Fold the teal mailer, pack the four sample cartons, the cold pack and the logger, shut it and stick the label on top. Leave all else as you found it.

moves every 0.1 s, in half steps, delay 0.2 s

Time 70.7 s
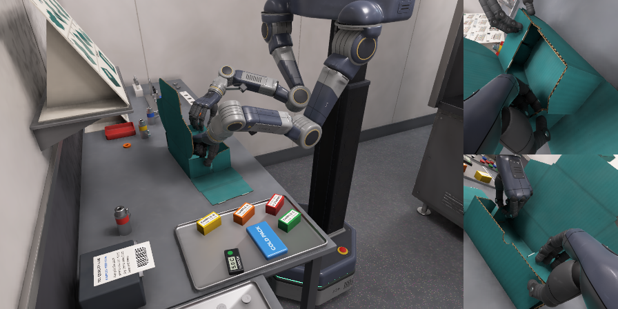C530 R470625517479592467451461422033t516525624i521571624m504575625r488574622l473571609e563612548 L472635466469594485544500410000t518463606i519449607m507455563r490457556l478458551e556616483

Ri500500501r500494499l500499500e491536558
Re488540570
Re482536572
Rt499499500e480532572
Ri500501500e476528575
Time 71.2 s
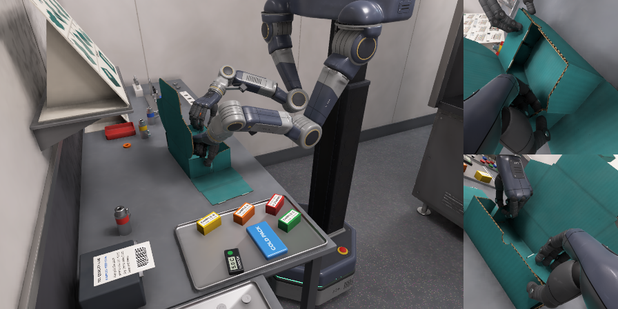C530 R470625517479592467452461422034t516523624i521571625m504573625r488572622l473569609e560620562 L472635466468594485544500410000t518463606i519449607m507455563r490457556l478458551e556616483

Re471524575
Re471518572
Re473512563
Re483506538
hold
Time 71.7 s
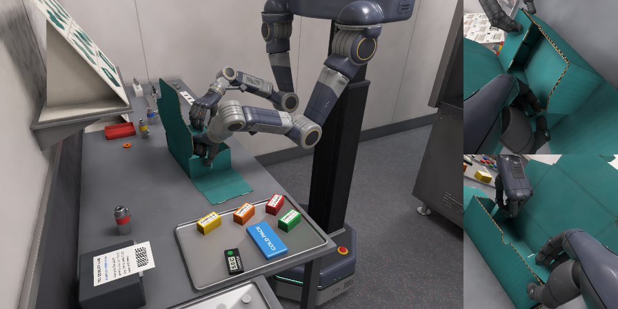C530 R471625517479592467452461422036t516521624i521572625m504572625r488572622l473569609e553625581 L472635466469594485544500410000t518463606i519449607m507455563r490457556l478458551e556616483

hold
hold
hold
R500508504e491502522
R502510505503502499500e480502548
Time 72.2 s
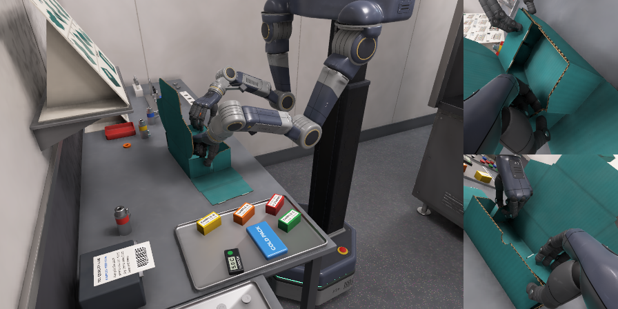C530 R470625517479592467452461422036t516521624i521572625m504572625r488572622l473569609e552626583 L472635466469594485544500410000t518463606i519449607m507455563r490457556l478458551e556616483

R504510506504502497500e471500564
Rr500499500e460498572
Re453494573
R498500499498500499500e450488569
R497496496497500501500e452486556
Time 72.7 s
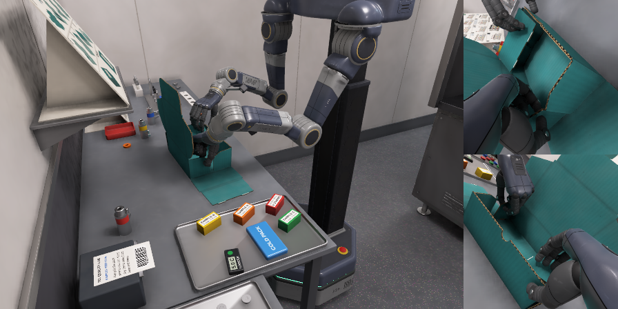C530 R471626517479593469451462422036t515521624i521572625m504572625r488572622l473569609e543625600 L472635466468594485544500410000t518463606i519449607m507455563r490457556l478458551e556616483

R498494495e460486540
R500494496498498499500t500501500e475490523
Re491496509
hold
R503500499r500499500
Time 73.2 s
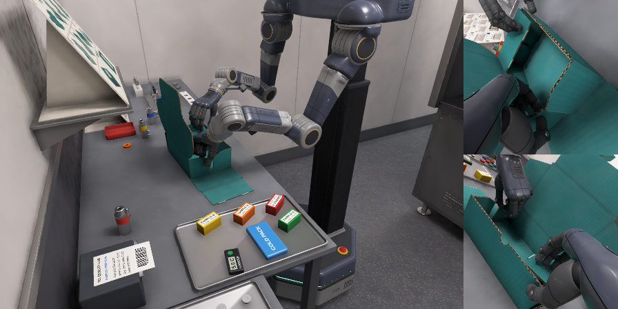C530 R470625517479592467451461422038t515519624i521572625m504572625r488571622l473569609e535622609 L472635466469594485544500410000t518463606i519449607m507455563r490457556l478458551e556616483

L503512499
hold
R500502500502498501500
R492504503505486498500t500498500i500504500m500504500r500504500l500504501
R484506505512474495500m500503500l500507500
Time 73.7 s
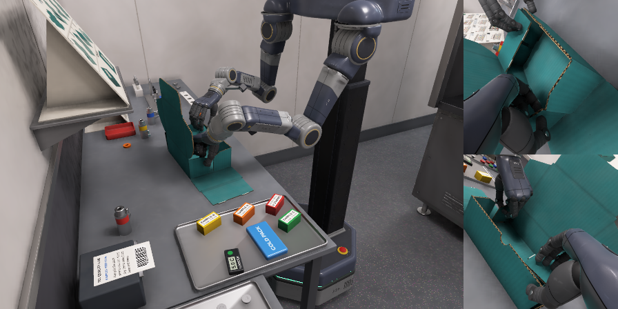C530 R471625517479592467452461421038t515520624i521572625m504572625r488571622l473569609e535622609 L472635466469594485544500410000t518463606i519449607m507455563r490457556l478458551e556616483

R479506507514468494500t499489500i500513500m500512500r500510500l500517500
R476506508513466493500t499497500i500504500m500504500r500506500l500511500
R479506503509466496500t499489500i500510500m500510500r500513500l500512499
R481506497505464498500t499496500i500502500m500502500r500508500l500502499 L503512499
R482506496504464500500t498488500i500508500m500509501r500512499l500507498
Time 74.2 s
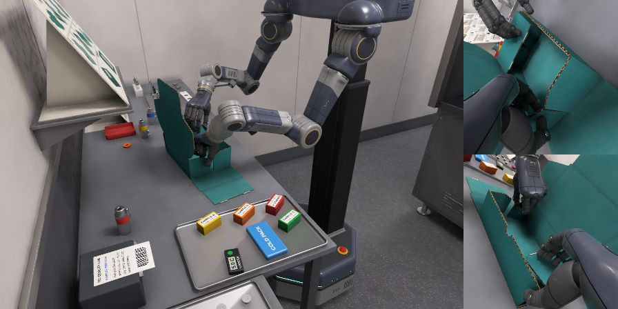C530 R466626518492596473476472407055t516511624i521581626m504582625r488581622l472585610e512612618 L472635466469594485544500410000t518463606i519449607m507455563r490457556l478458551e556616483

R483506494503464499500t498494500i500503500m500505501r500503500l500503500
R484506492501464498500m499505501
R485504490500464500500t499498500i500498500m500498500r500495500l500498501
R487502489500464500500t500513500i500495500m500496499r500494500l500495501
R487502489500464500500t501529499i500488500m500492499
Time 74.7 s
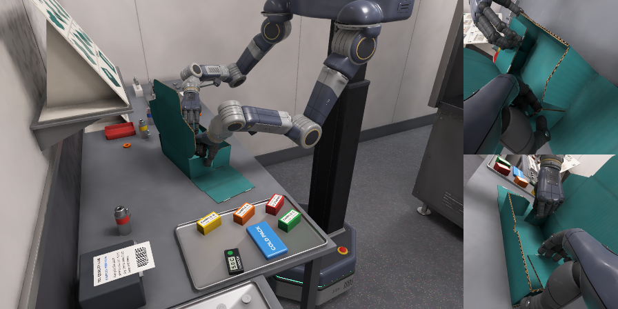C530 R462627517502597474510474404074t515499624i521587626m504590626r488589622l472590609e498603615 L472635466469594485544500410000t518463606i519449607m507455563r490457556l478458551e556616483

R486502488500464500500t501542495i500483498m500490498
R487504485500464500500r500498500
R486508484507468504500t501539493i500485498m500486498r500493500l500496500e455462460
R486516484514474507500t500538493i500486498m500484498l500495500e456458458
R487524489517478511500t498537492i500484497m500482497r500493500l500494500
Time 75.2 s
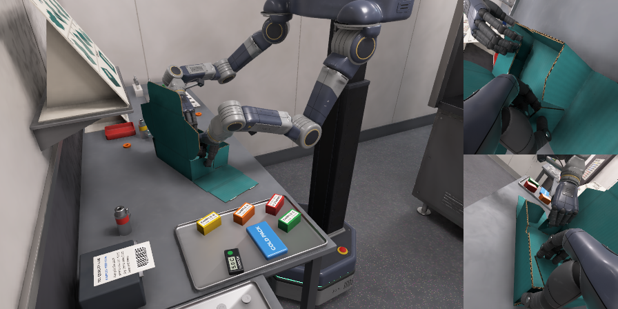C530 R457628515510597478541476412060t518508625i521579625m504587625r488584622l472585610e486594606 L472635465469594484545500411000t519464606i519449607m507455563r490457556l478458551e556616483

R490534497519484512500t496538492 Lt500482490
R491542504518488509500t497538492m500486498
R488550510515490505500
R484556514513492500500
R482562518513494500500
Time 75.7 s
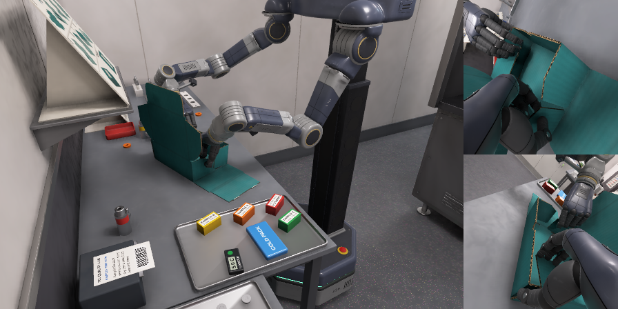C530 R455629514506599484555484418058t526511624i521580624m504586625r487582621l472579610e481589600 L473635465468594484545500411000t519465607i519449607m507455563r490457556l478458551e556616483

R486566515515496501500t492533493m501485498r501495501
R487570513t491525495i500483499m501485498r501496501
Rt490518497i500485499m501486498r501496501
Rt489512499i500487500m501487499r501497501
R491568509t488505500i500489500m501488499r501497501
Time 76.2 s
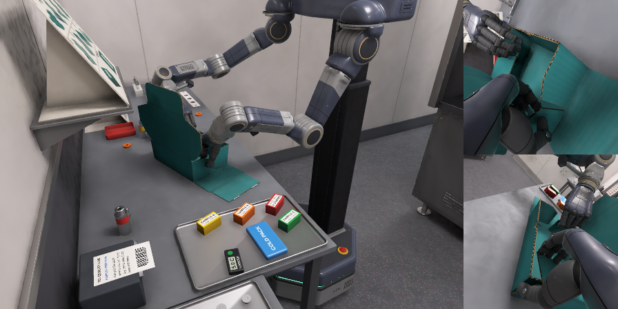C530 R454629515508598482557481420057t528516624i520586624m504590625r487587621l472579610e481589599 L473635464468594484545500411000t518465607i519449607m507455563r490457556l478458551e556616483

Rt487500501i500491501m500489500r501498501
R493556505t489501501i500492501m500490500l500499500
Rt498505499i500497500m500495500r500498500l500496500
Rt496507499i501495500m500495500r500499500l500501500
Rt496509499i501494500m500495500r500498500l500501500
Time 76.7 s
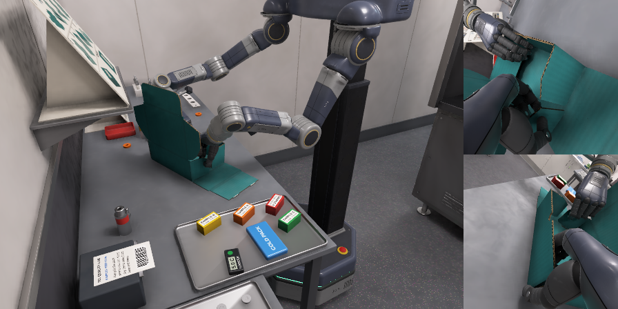C530 R452638516507599489557486419048t520516625i520578625m504579625r488585621l472579610e481590598 L472635465469594485545500411000t518465606i519449606m507455563r490457556l478458551e556616483

Rt496511499i501494500m500495500l501501500
Rt497513498i501493499m500496499r500498500
Rt497515498i501492499m500496499
Rt497516497i501492499m500496499r500498500l500501500
Rt497517497i501492499m500496499r500497500
Rt497518497i501492499m500495499
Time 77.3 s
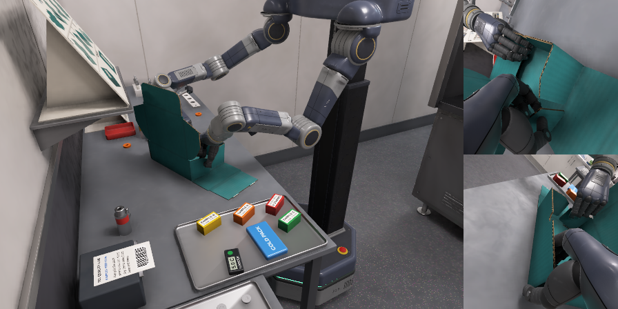C530 R452638516507599490557488418043t520517624i520575625m504575625r488584621l473580610e481590598 L472635465469594485545500411000t518464606i520450606m507455563r490457556l478458551e556616483

Rt497519497i501491499
Rt497520496r500497500
Rt497521495i501490498m500494498
R512500504499504502500t495518495i501488498m500492499r500497500
R529500510499512502500t495518495 Lt500482489i503515489
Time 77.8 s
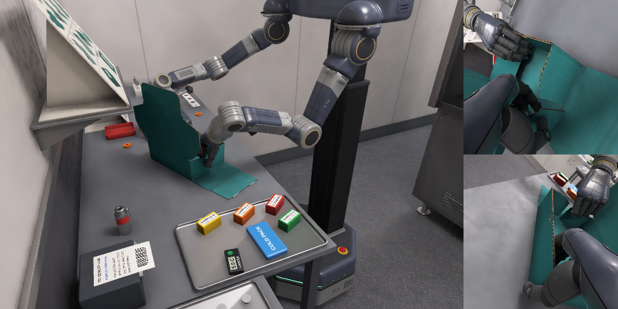C530 R452638516507599490556488418033t523525624i520572625m504573625r488582622l473581610e481590598 L472635465469594485545500411000t518464606i520450606m507455563r490457556l478458551e556616483

R538502512500516500500
R541502512500518500500t495519495i501487497m500494498r500497500e527522540
R542502510502518501500t495519495i501486497m500494498r500496500
R543502508502516501500t495520494i501485496m500494498
R542502505502516501500t495517494i502484496m500493498r500496499
